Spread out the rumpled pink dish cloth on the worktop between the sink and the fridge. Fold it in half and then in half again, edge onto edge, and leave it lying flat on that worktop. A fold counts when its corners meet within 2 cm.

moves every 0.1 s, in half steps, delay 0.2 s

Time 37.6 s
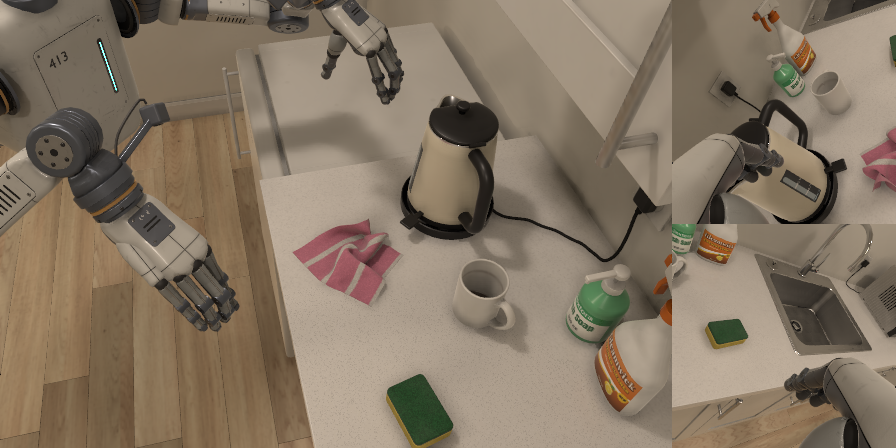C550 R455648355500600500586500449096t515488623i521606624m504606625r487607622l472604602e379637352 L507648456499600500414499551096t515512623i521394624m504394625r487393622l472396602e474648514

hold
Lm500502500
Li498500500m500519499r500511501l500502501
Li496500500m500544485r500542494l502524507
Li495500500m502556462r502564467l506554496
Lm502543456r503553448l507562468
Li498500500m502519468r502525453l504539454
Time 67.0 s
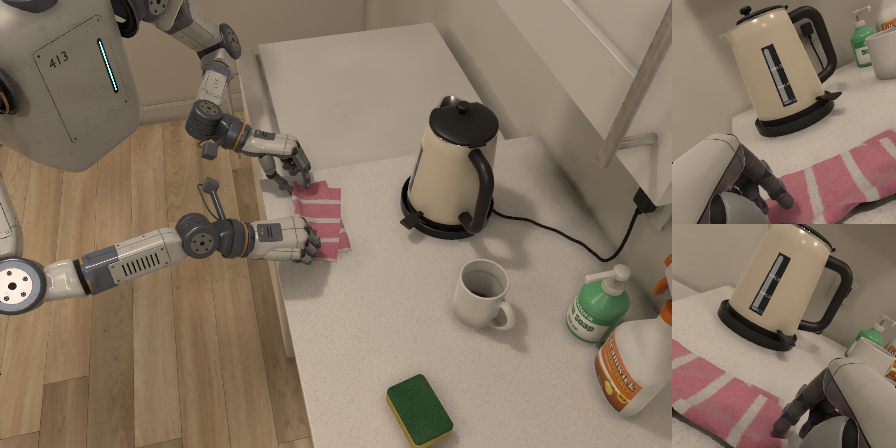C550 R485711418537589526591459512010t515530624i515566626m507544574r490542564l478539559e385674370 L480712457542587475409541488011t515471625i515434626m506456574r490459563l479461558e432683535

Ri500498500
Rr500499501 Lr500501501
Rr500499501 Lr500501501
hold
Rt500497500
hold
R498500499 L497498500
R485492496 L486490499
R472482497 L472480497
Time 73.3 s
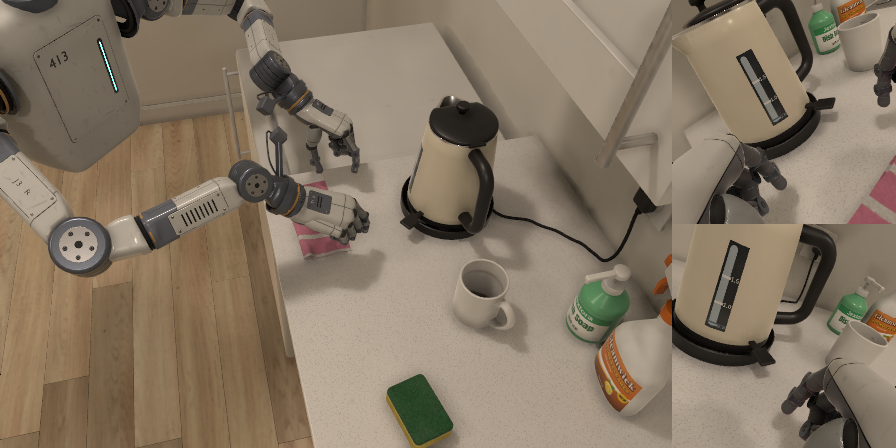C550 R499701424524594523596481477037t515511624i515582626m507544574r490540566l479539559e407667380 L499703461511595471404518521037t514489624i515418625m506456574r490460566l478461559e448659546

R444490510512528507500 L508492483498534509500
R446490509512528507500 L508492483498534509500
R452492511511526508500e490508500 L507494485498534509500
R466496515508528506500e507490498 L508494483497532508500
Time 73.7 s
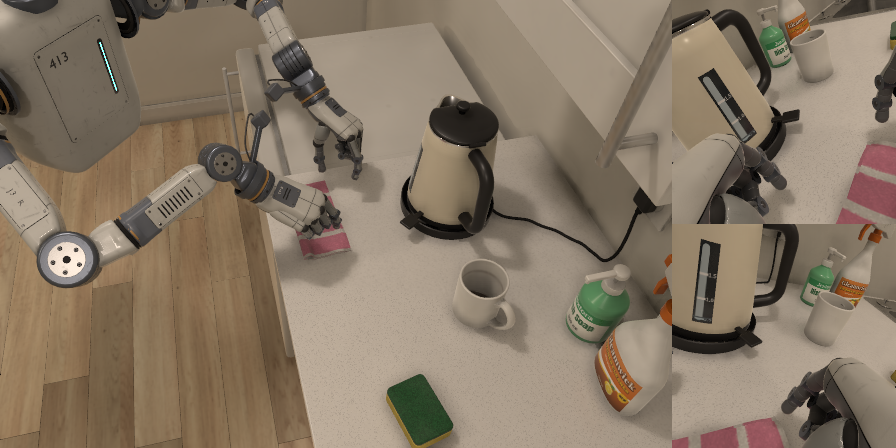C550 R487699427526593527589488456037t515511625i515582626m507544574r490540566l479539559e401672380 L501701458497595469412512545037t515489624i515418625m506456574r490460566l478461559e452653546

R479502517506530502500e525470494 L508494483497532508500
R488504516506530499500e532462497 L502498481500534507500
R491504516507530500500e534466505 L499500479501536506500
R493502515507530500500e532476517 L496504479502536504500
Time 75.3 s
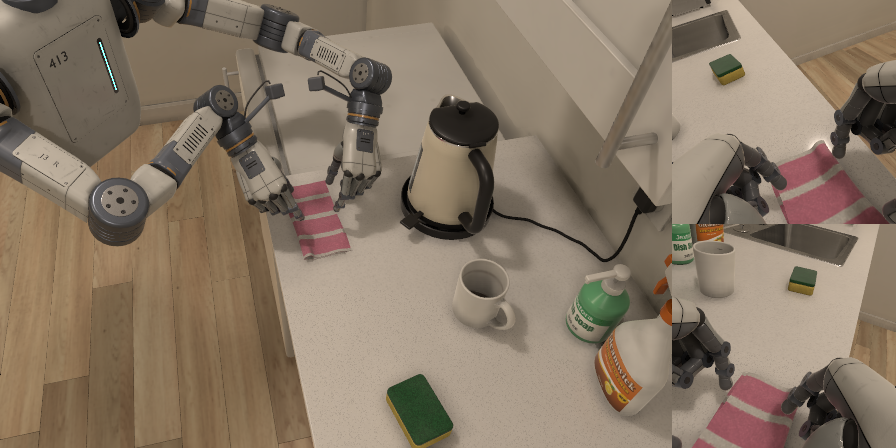C550 R479700438542589515534500406037t515511625i515582626m507544574r490540566l479539559e419660394 L498701443462592491477500597037t515489624i515418625m506456574r490460566l478461559e467662519

R505522504500504500500e504500508 L494522498500502503500
R506542505500508500500e506498515 L491542496499504504500
R506546502 L494546498499504502500
R503540502500502500500 L497540498500502500500
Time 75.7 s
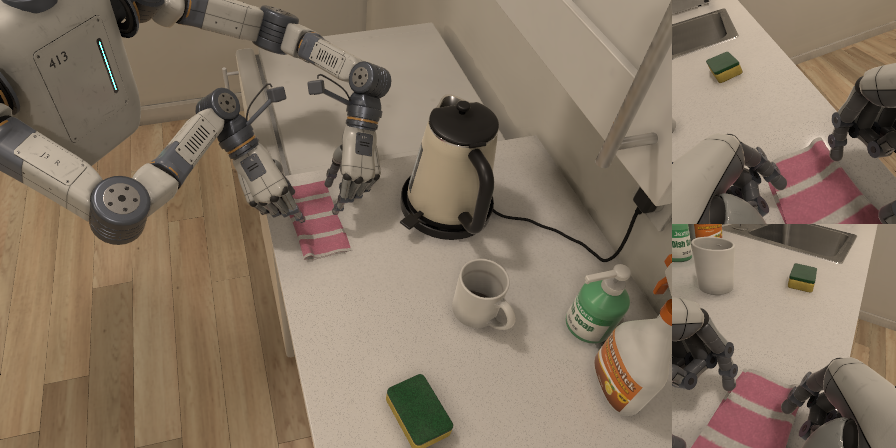C550 R480705438543589514531500405037t515511625i515582626m507544574r490540566l479539559e420660396 L497706443460591491478500598037t515489624i515418625m506456574r490460566l478461559e466664518

R499534502 L498536499
R500530500 L500530500
R500518500 L500518500
hold
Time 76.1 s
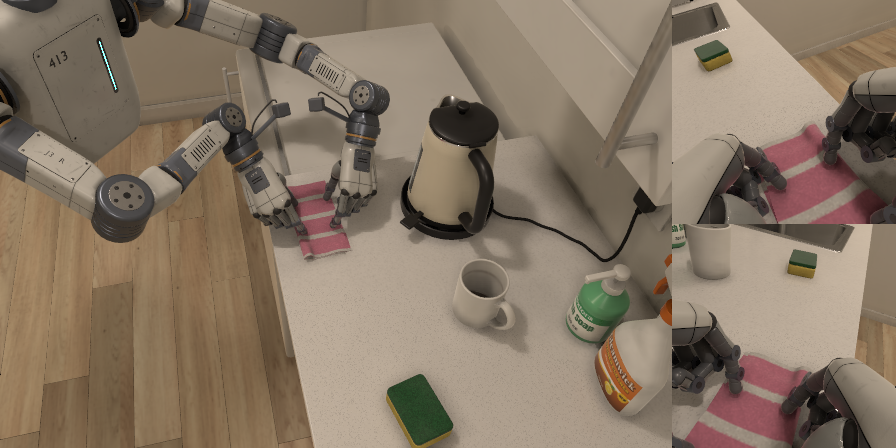C550 R480712438543589513530500405037t515511624i515582626m507544574r490540566l479539559e419663397 L497713443460591491479500598037t516489624i515418625m506456574r490460566l478461559e465666516

hold
Rt500504500i500496500 Lt499495500i500505500
hold
hold
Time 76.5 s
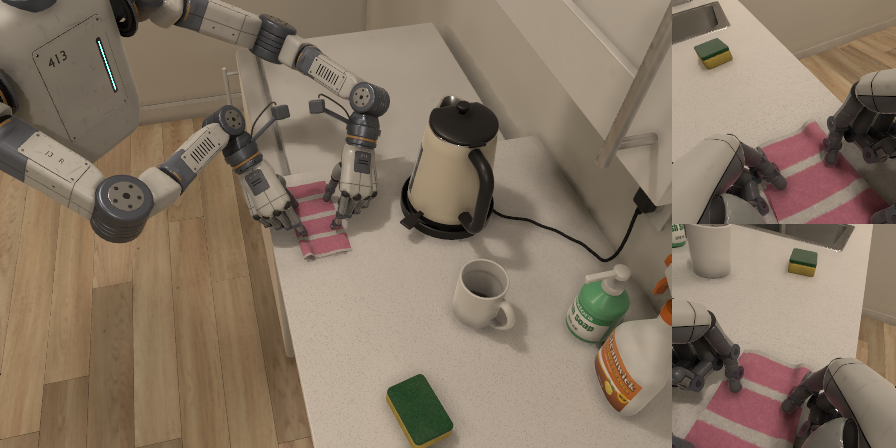C550 R480712439544589514530500405036t516512624i515583626m507544574r490540566l479539559e419663397 L497713443460591492479500598037t517489624i515419625m506456574r490460566l478461559e465666516

Rt499504500i499495500 L499508502t498495500i499505500
Rt499504500
Li500505500
Rt499499500i500495500 Lt498501500i500505500
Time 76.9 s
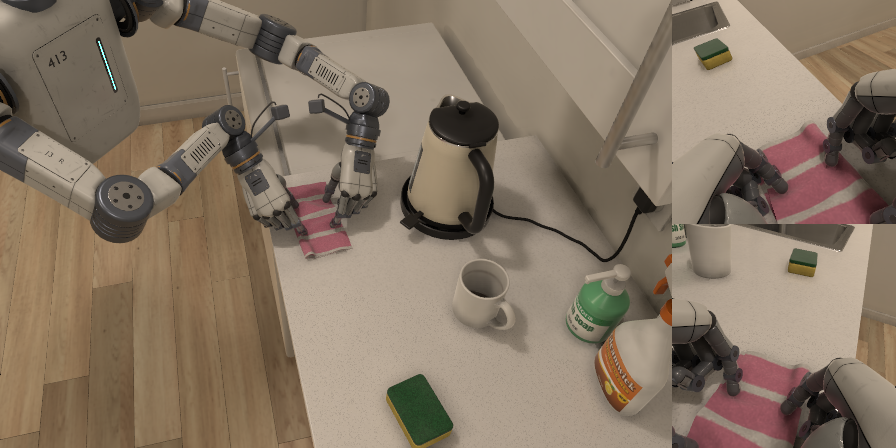C550 R480712439544589513530500405034t516513625i515580626m507544574r490540566l479539559e419663397 L497713443460591492479500598031t517486624i515424625m506456574r490460566l478461559e465667516

Ri500495500 Li500505500
R500510500i500495500 Li500505500
Ri500494500 Li500505500
Ri500493500 Li500506500
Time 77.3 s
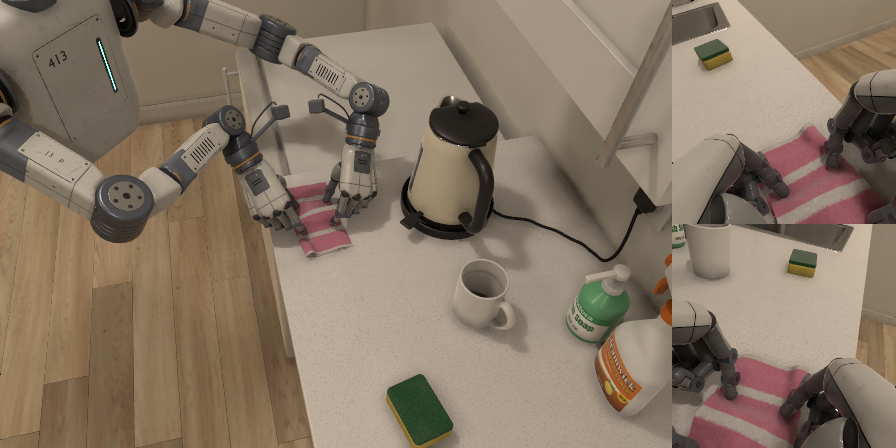C550 R480712438544589513530499405033t516513625i515578626m507544574r490540566l479539559e419663397 L497713443460591491479500598029t517486624i515428626m506456574r490460566l478461559e465667516

Li500506500
Ri499493499 Li500506500
Ri499492499 Li500506500
Li500506500
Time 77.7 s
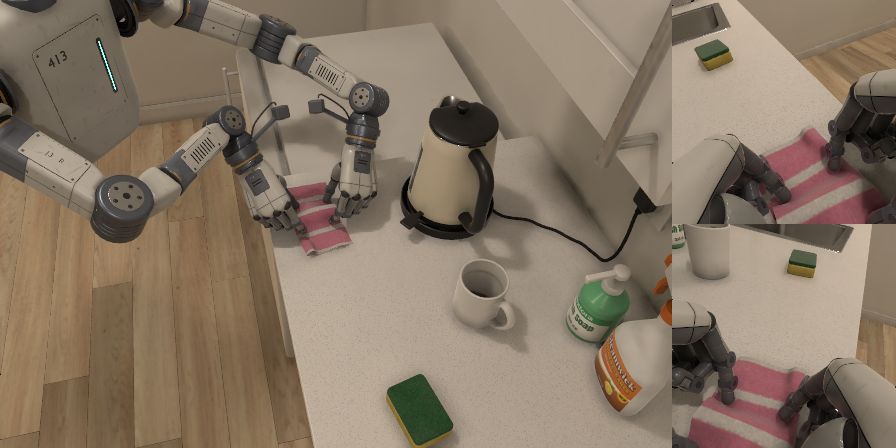C550 R480712438544589513530499404031t516512625i516573626m507544574r490540566l479539559e419663397 L497713443461591491479500598027t517486624i515433626m506456574r490460566l478461559e465667516

Ri500495500 Li500507500
Ri500495500 Li500507500
Ri500495500 Li501507500
Ri500495500 Li501508499
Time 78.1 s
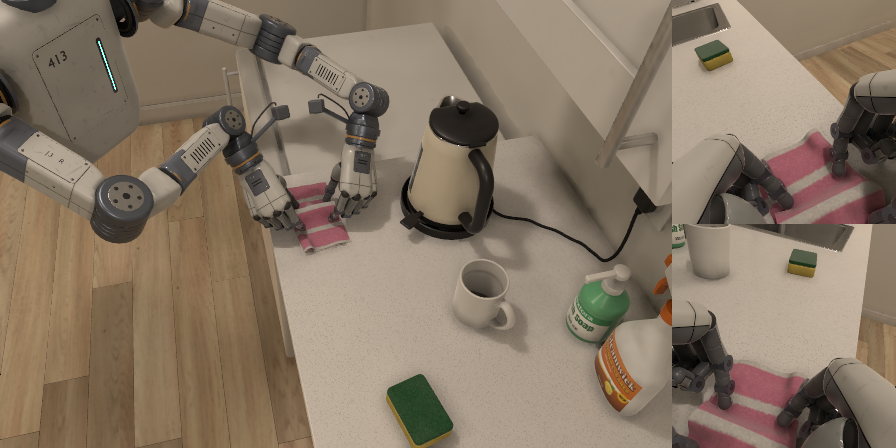C550 R480712438544589513530500405028t516512625i515567626m507544574r490540566l479539559e419663397 L497713442461591491479500598024t517487624i515440626m506456574r490460566l478461559e465667516

Ri500495500 Li501508499
Ri500495500 Li501507499
Ri500494500 Li501505499
Ri500494500 Lt498496500i500502500
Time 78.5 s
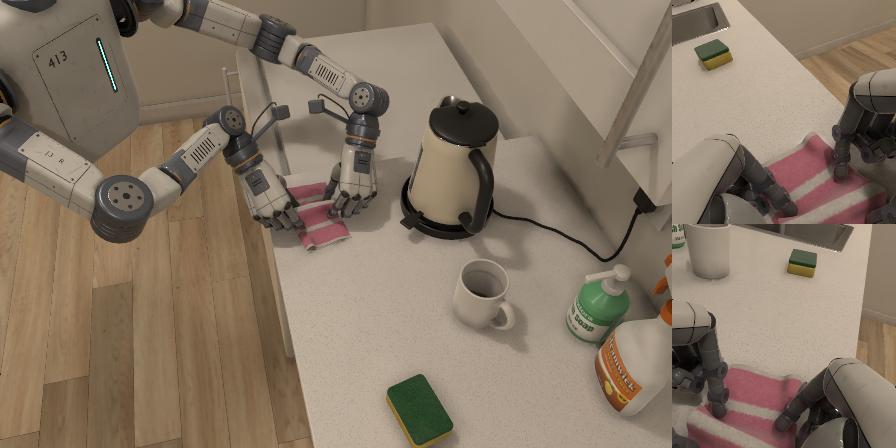C550 R480712438544589513530500404025t516512625i516562626m507544574r490540566l479539559e419663397 L497713443460591491479500598019t517486624i517449626m506456574r490460566l478461559e465667516

Ri501494500 Lt498491499i501505498m500500499r500500499l500500499
Ri501494500 Lt498487499i501509497m500500497r500500497l501500497
Ri501494499 Lt498486499i501508497
Ri501494499 Lt498489499i501504498m500500497r500500497l501499497
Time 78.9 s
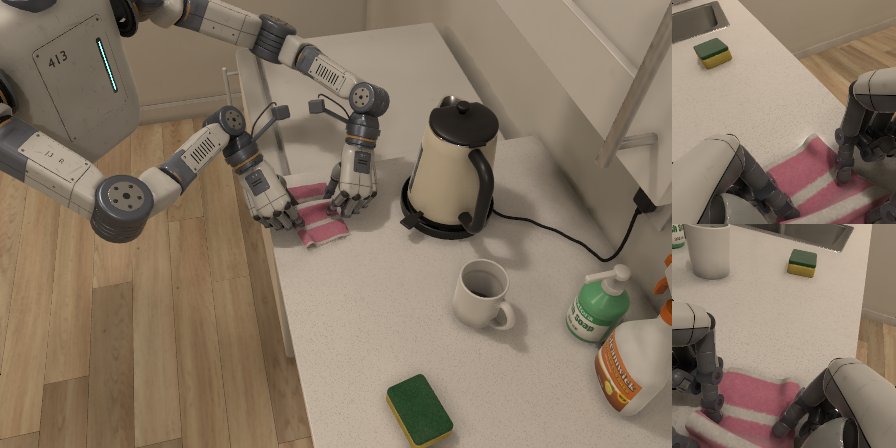C550 R480712438544589513530500405021t516513625i517555626m507544574r490540566l479539559e419663397 L497713443460591492479499598009t518480624i518457623m506456573r490460565l478461558e465667516

Ri501494498 Lt498492499m500500497r500500497l501499497
Ri500496499 L500508500t498492499m500500497
Rt499506500i500499500 Lm500500497r500500497l500500498
Rt499510499i501496499m500500498r500500498l500500499 Lm500500497r500500497l500500498
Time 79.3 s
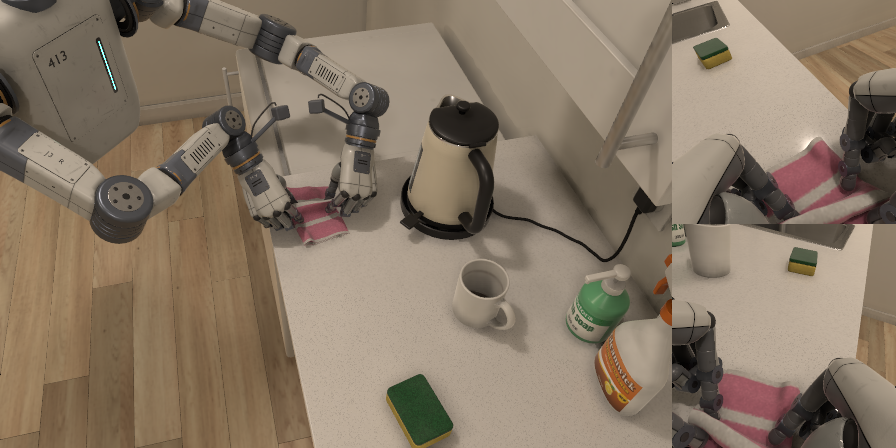C550 R480712439544589514530500405017t517514624i517548624m507544574r490540566l479539559e419663397 L497713443460591492479499598003t518475624i519457622m506456569r490460561l479460555e465667516

Rt499514498i501492497m500500497r500500497l501500497 Lm500500497l500500498
Rt499514499i501492497m500500497 Lm500500497r500499498l500499498
Rt498512499i501494498m500500497r500500497 Lm500500497
Rt498508499m500500497r500500497l501501498 Lr499499498
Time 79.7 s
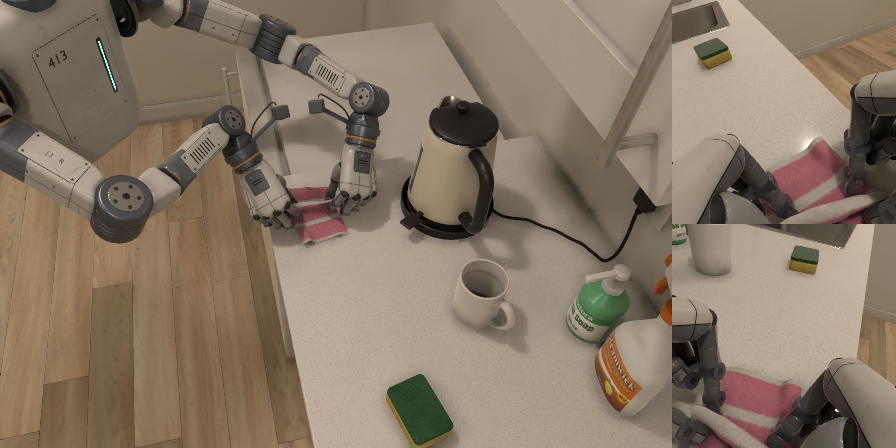C550 R480713439543589515530501405005t518523624i518542622m507544572r490540563l479539557e419663397 L497713443460591492479500598003t518474624i519457623m506456565r491460558l479460552e465667516

Rt498508499m500500497l501501498 Lm500499498r499499499l500499499
Rm500500497r500500497l500500498
Rm500500497l500500498 Lr500498499
Rt497508499m500500497r500501497l500500498
Rm500500497l500501498
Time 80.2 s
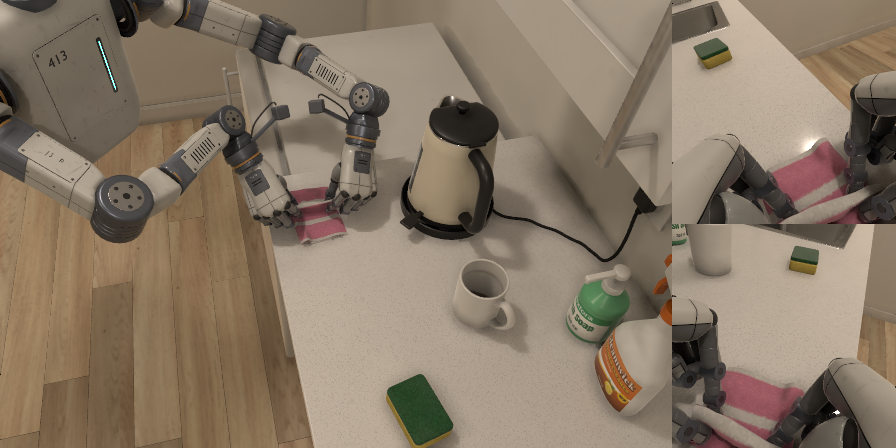C550 R480712439543589514530501405002t518526624i519542622m507544568r490540560l479540554e419663397 L497713443460591492479500598003t518474624i519457623m506455563r490458557l478459551e465667516

Rm500500497r500501498
Rt498508498m500501498r500501498l500501499
Rm500501498l500501499
Rt498508498i500496498r499501499
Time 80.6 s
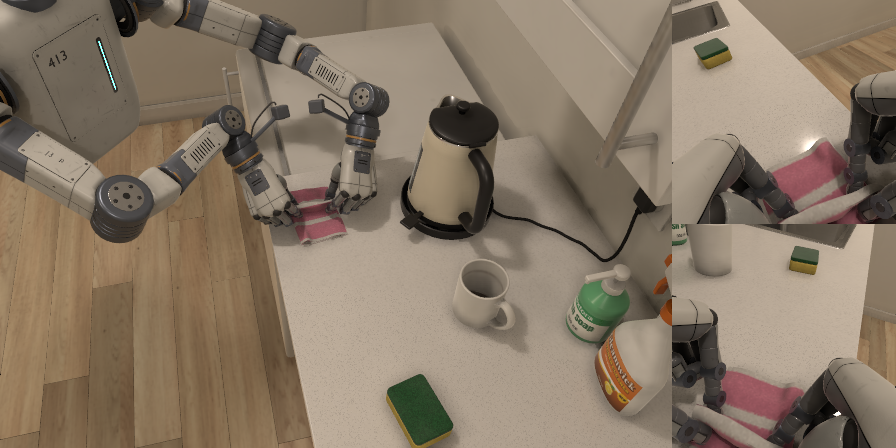C550 R480712439543589515530501405002t518527624i519542623m507545563r490542556l478541551e419663397 L497713443460591492479500598003t518474624i519457623m506455563r490457556l478459551e465667516

Rr499502499
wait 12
R502504494 L500506500
hold
R501504496 L500504500
hold
hold
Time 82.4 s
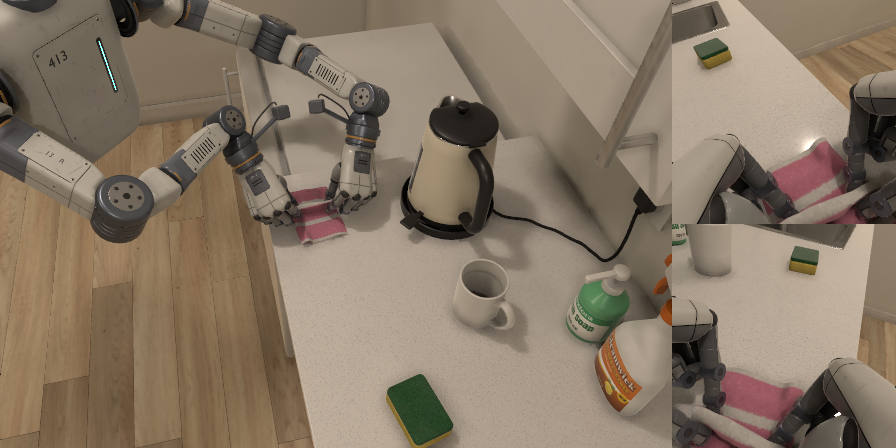C550 R480712439543589514530501405002t518527624i518543622m507545562r490543556l478541551e419663397 L497713443460591492479500598003t518474624i518457623m506455563r490457556l478459551e465667516

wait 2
R502484494 L501488498
R504466488 L502470494
R509460479500498500500t499506499i501497499 L506462482500498500500
R513464467500494500500t498503500i500499500m500500502r500499501l500500501e501468463 L511464473500496500500
R518468453500492500500i500499500m500499503r500499503l501499502e502450454 L516470459500494500500
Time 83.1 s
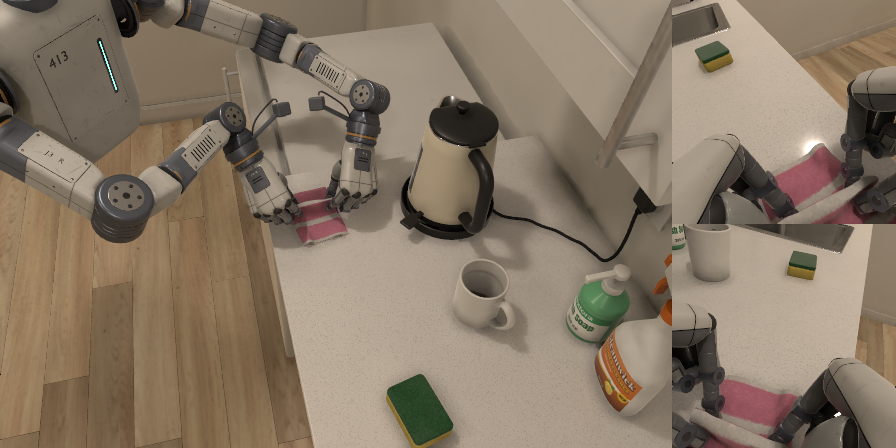C550 R481708437543589514530500405001t517527624i518543623m507545562r490543556l478541551e419660395 L497709442460591492479500598003t517473624i518456623m506455563r490457556l478459551e466665515

R521474446500490500500m500499504r500499503l501499503e499440449 L519472452500492500500
R524476443500490500500r500499503 L522474449498490499500
R524474443500490500500m500500502 L522474449498490499500
R524474443500488500500l500500501 L522474449500490500500
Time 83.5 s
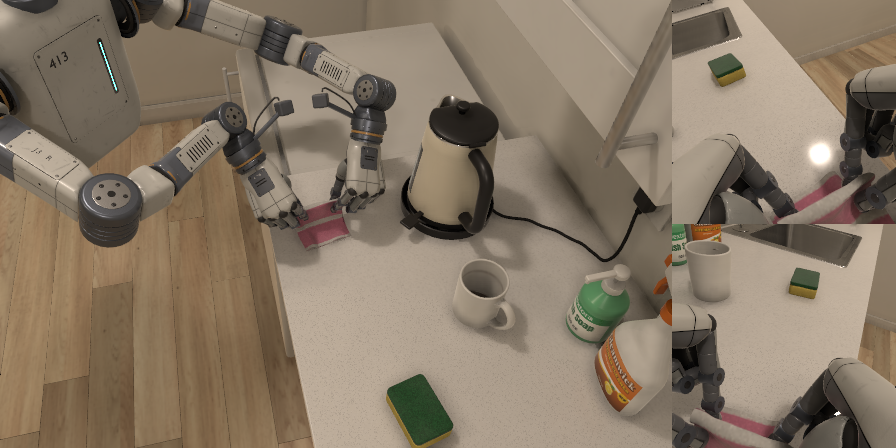C550 R485701427542589516536500407001t516528624i518544623m507544566r490542559l479540553e419649384 L501702433461591490474499596003t517473624i518456623m506455563r490457556l478459551e470663507

R524474443500488500500m500500501 L522474449500492500500
R522474441500490500500 L522474449500492500500
R521476446501490498500 L521476453500490500500
R513486467 L513486470
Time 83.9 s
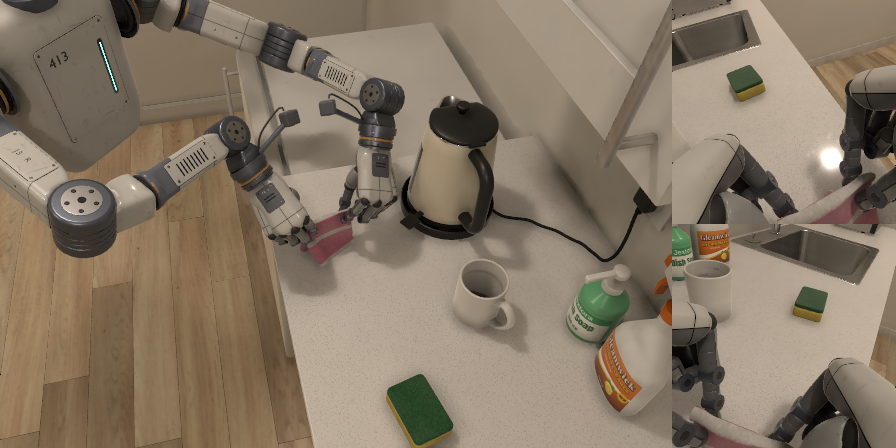C550 R490696414540589520544500410001t515528624i518544623m507544567r490541560l478540555e414644375 L505697421461591487467500595003t517473624i518456623m506455563r490457556l478459551e472659496

hold
hold
L500500503
R500500500
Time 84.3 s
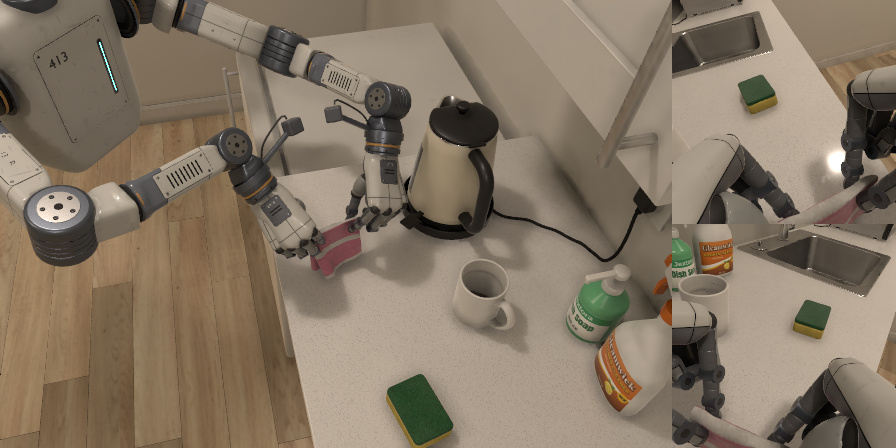C550 R492693408540589522547500412001t515528624i518544623m507544568r490541560l478540555e412642373 L507694416462591486464499593003t517473624i518456623m506455563r490457556l478459551e473658493

L500500500
hold
hold
hold
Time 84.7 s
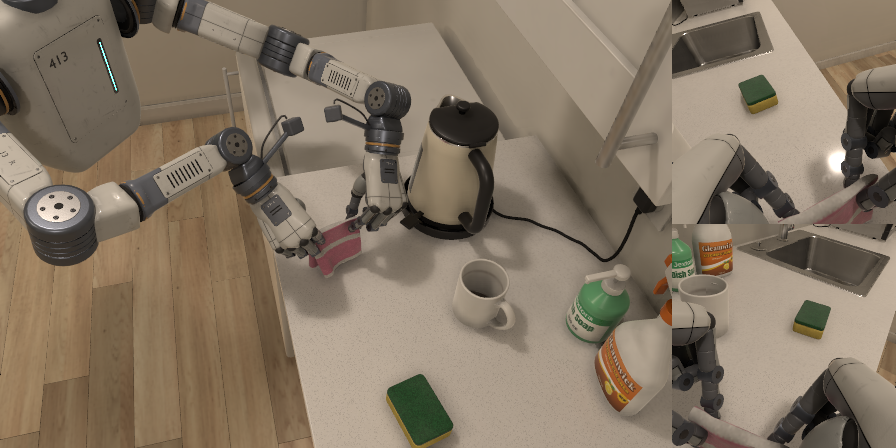C550 R492693409540589522547500412001t515528624i518544623m507544568r490541560l478540555e412642373 L508694416462591486464500593003t517473624i518456623m506455563r490457556l478459551e473658493

hold
hold
hold
hold
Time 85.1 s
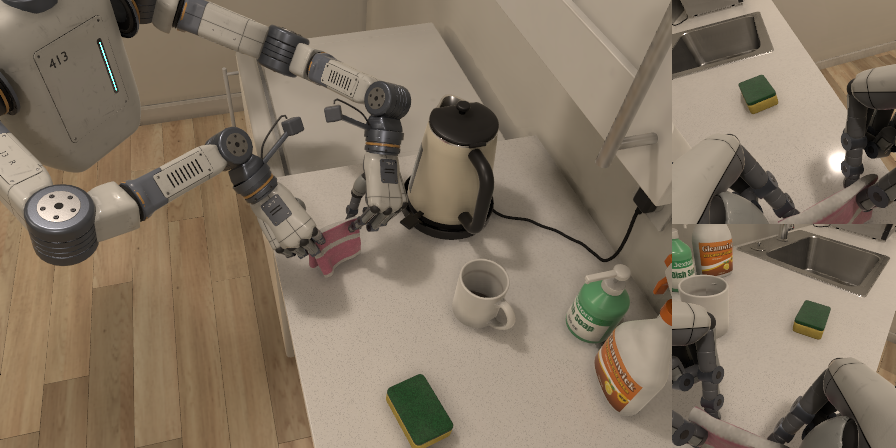C550 R492693409540589522547500412001t515528624i518544623m507544568r490541560l478540555e412642373 L508694416462591486464500593003t517473624i518456623m506455563r490457556l478459551e473658493

hold
hold
hold
hold
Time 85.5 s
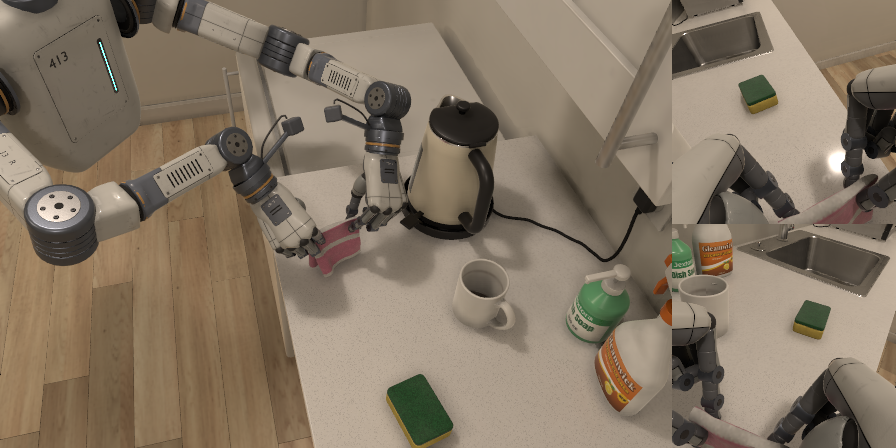C550 R492693409540589522547500412001t515528624i518544623m507544568r490541560l478540555e412642373 L507694416462591486464500593003t517473624i518456623m506455563r490457556l478459551e473658493

hold
hold
hold
hold
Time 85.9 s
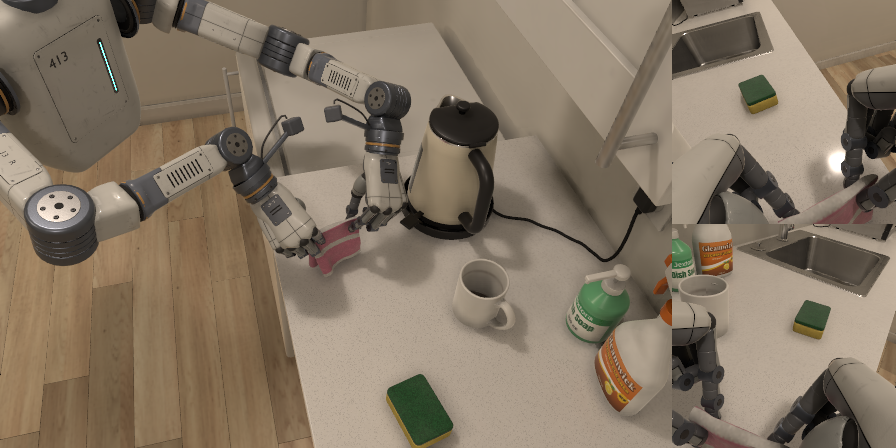C550 R492693409540589522547500412001t515528624i518544623m507544568r490541560l478540555e412642373 L507694416462591486464500593003t517473624i518456623m506455563r490457556l478459551e473658493

R499502504486500495500 L498502503485500493500
R496504509473500489500 L496502509473500487500
R495504514468500486500 L495502514468500486500
R496504512468500486500 L494502511468500486500
R493508512471500488500e523498530 L493508512471500488500e477530543
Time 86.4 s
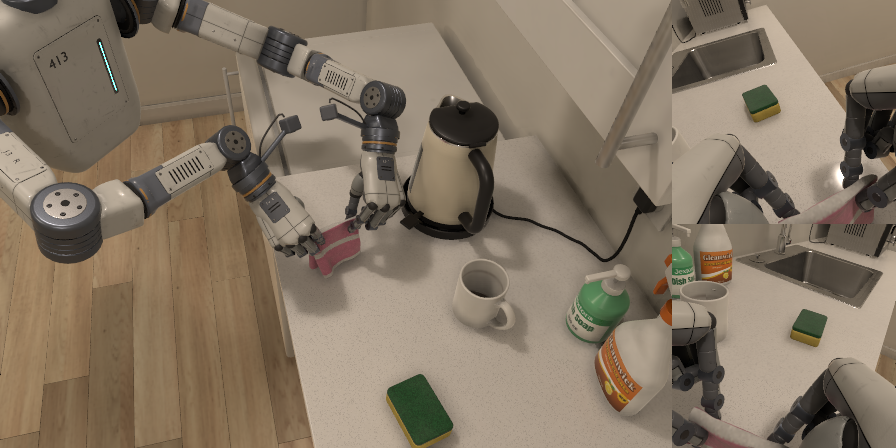C550 R492694409545589510547486413001t515528624i518544623m507544568r490541560l478540555e415643376 L507694417468591474464514592003t517473624i518456623m506455563r490457556l478459551e470664501

R492510517474500488500e526490535 L492512517476500489500
R490514523480500490500e526488538 L490516523480500490500
R489520527486500495500e524494538 L487520527485500493500
R487526530492500497500e517508533 L487524530491500498500
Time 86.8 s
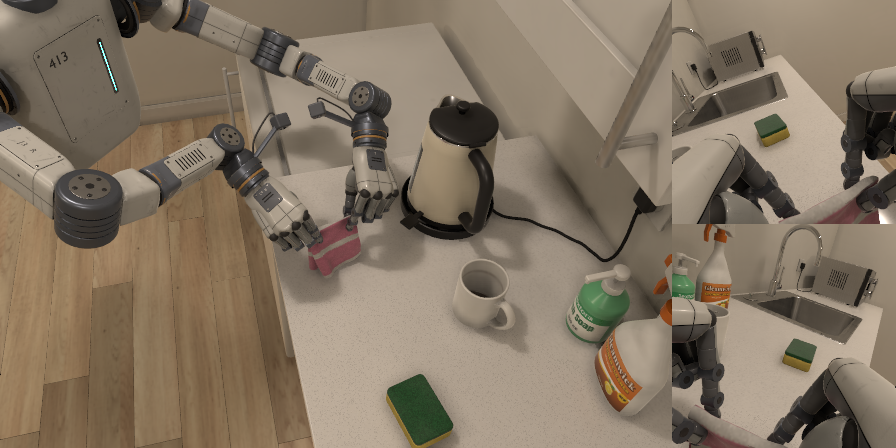C550 R490695412553584492544464418001t515528624i518544623m507544568r490541560l478540555e420642383 L506696419476586456467536587003t517473624i518456623m506455563r490457556l478459551e465670510

R485526529496500499500e511520528 L487526530496500499500
R484526531e504528521 L485526529
R486524532e501530518 L484526531502502501500
R487526530502500501500 L487524530
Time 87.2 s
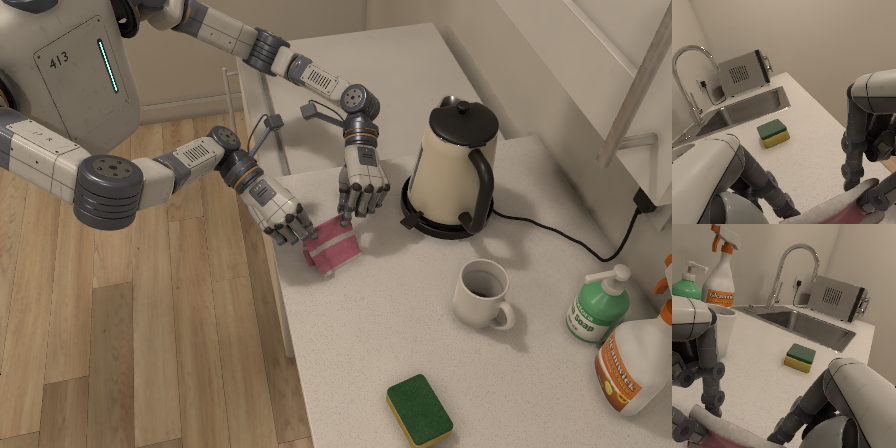C550 R488700418555582487543458420001t515528624i518545623m507544568r490541560l478540555e423645389 L503701426479584450467542585003t517473624i518456623m506455563r490457556l478459551e460674517

R487524527504500501500 L487522527503500502500
R487522527 L487524527
R488520526503500502500 L488522526503500502500
R489522524503500502500 L489520524503500502500
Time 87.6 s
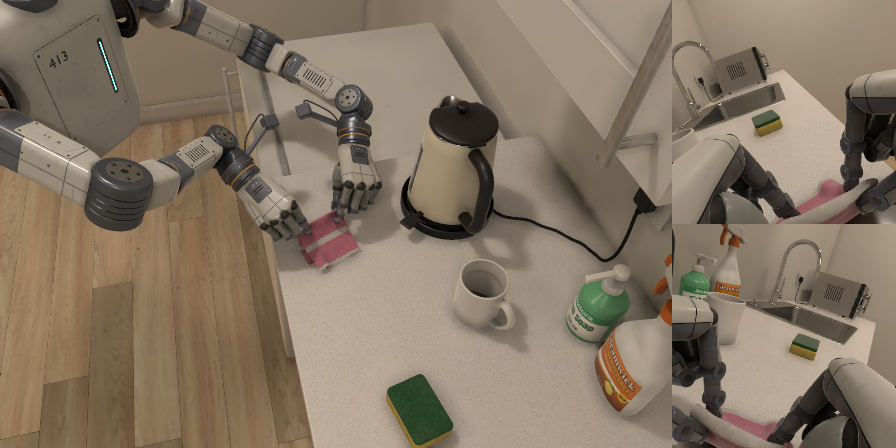C550 R484706425555583489544460419001t515528624i518544623m507544568r490541560l478540555e423650394 L500706432477585452467540586003t517473624i518456623m506455563r490457556l478459551e456675522

R489520522503500502500 L489518522503500502500
R492512514 L493512512
hold
hold
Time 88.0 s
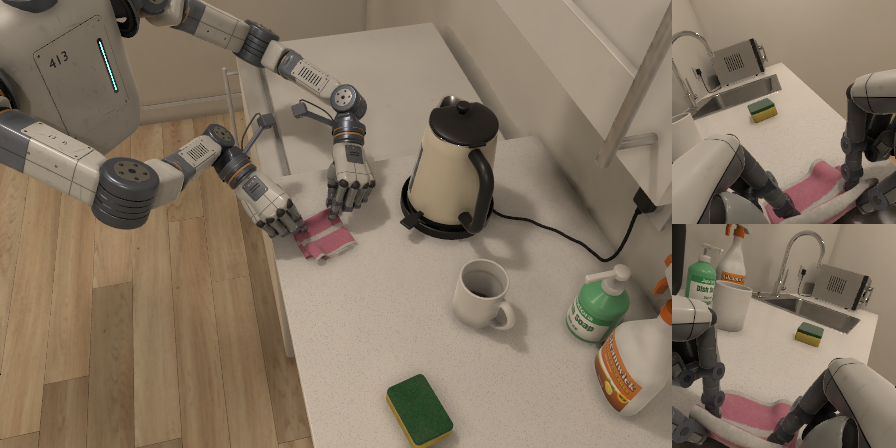C550 R482710430554584491544463418001t515528624i518544623m507544568r490541560l478540555e423653397 L498711437476585454467538586003t517473624i518456623m506455563r490457556l478459551e454675525

L500500500
Rm500500501r500500501
Ri500504501m500500502r500500502l501500501 Lt499495499i499499500m500500503r500501502l500501501
Rt500501500i498513502m500500505r500499504l500500502 Lt499497500i498487503m500501506r500501504l501502506
Rt499500500i498519502m500500506r500499505 Lt499499500i497479502m500503509r500503507l501502505
Rt500499500i498517501r500499503l500500502 Li498480501m500501508r500502507l500501504
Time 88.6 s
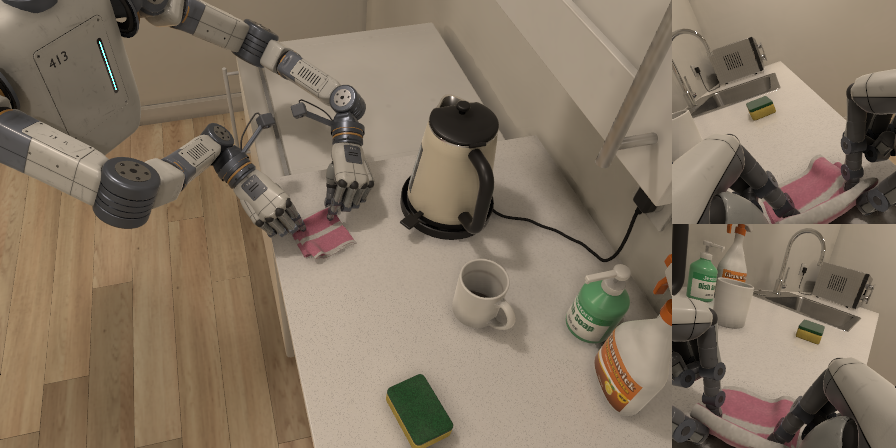C550 R482710430554584491544463418001t515529624i518546624m507544569r490541561l479540555e423653397 L498711437476585454467538586002t516472624i518455623m506455564r490458557l478459551e454675525

Rr500500502 Li498488500m500500503r500501505
Ri499504500r500500501l500500502 Li499496500m500500502l500500502
Lm500500502r500500502
hold
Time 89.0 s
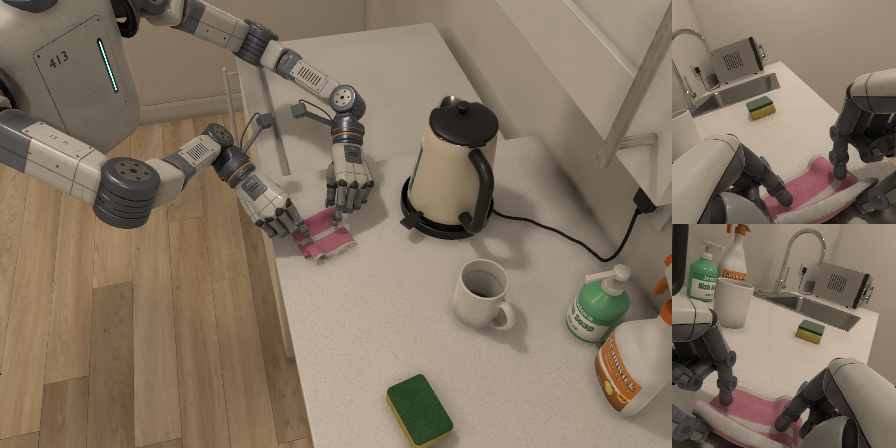C550 R482710430554584491544463418011t515528624i516564625m507544574r490540565l478540557e423653397 L498711437476585454467538587011t516471624i515434625m506457572r490460565l478461556e454675525

Rl501499501 Ll500500502
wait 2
R499500502503500500500 L499500502503500500500
R497500508506500502500 L497500508508500503500
R492498514511500506500 L495498514511500506500
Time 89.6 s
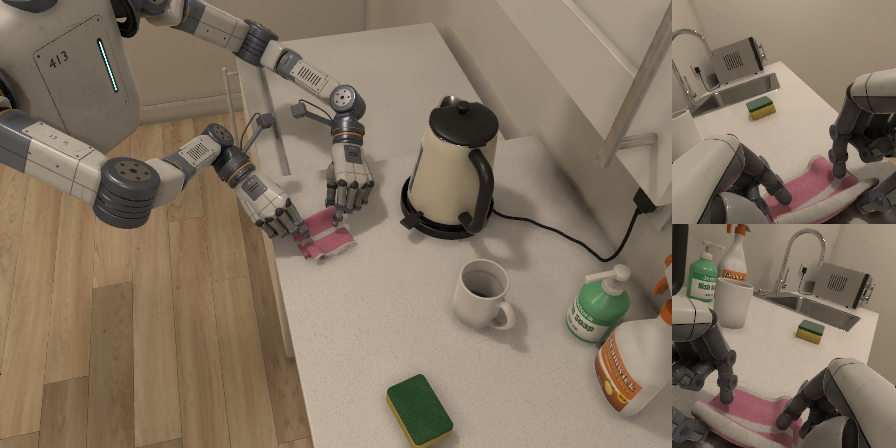C550 R482710430554584491544463418011t515528624i515565625m507544574r490540566l479539559e423653397 L498711438476586455467537587011t516472624i515434625m507457574r490460566l478461559e454675525

R491498518515500507500e493508490 L494498518515500507500
R491496518515500507500e491514488 L493496520515500507500
R491496516515500507500e491512488 L494494518515500507500
R493490512515500507500e491508486 L496490515515500507500
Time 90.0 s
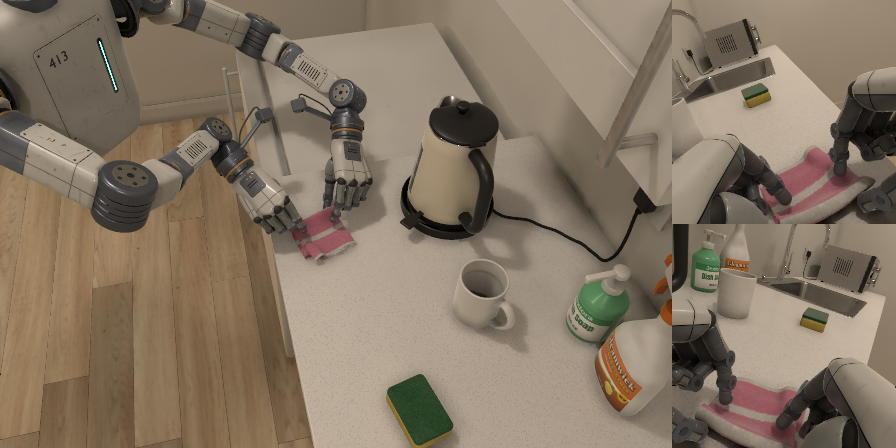C550 R480710434550587500546474415011t515528624i515565625m507544574r490540566l479539559e422655395 L496710441472589463465526590011t516472624i515434625m507457574r490460566l478461559e456671528

R492478507517500508500 L500478510517500508500
R493468500518500509500e498476473 L504468505518500509500
R496458495518500509500e500460467 L509460502518500509500
R496456492518500509500e495464466 L510458500518500509500
